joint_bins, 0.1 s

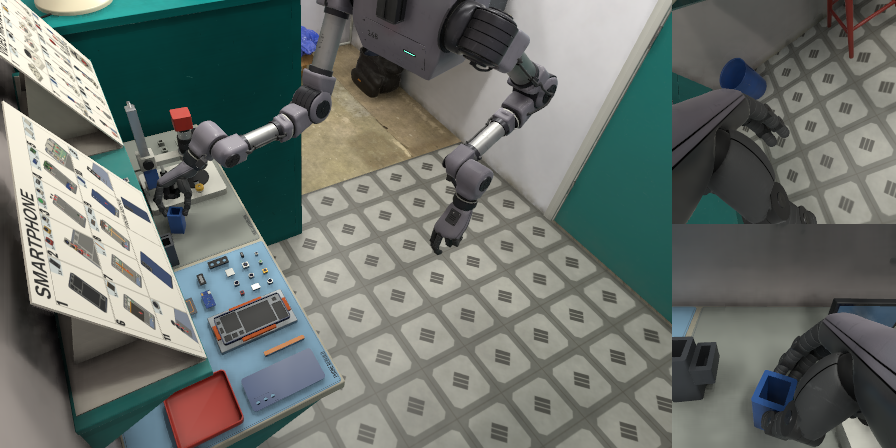R joints 20 -7 74 -17 -49 56, 644 -219 918, 31 35 -88, 75 -66 0, 33, tips 15 21 124, 22 69 126, 5 69 126, -11 40 66, -27 38 59. L joints -58 7 127 -1 -52 0, 80 304 829, -33 10 -94, -94 7 34, 79, tips 15 0 124, 25 -93 125, 5 -94 126, -11 -40 66, -27 -38 59. Torso joints 569. Base. Camera 984 699 1857, -50 -47 -73, -72 69 5

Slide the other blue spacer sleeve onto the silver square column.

128 127 134 129 122 126 41 129 136 124 128 125 126 128 124 126 128 128 128 128 128 127 128 128 128 128 128 128 209 128 128 128 128 128 128 128 128 128 128 128 128 128 128 128 128 128 128 128
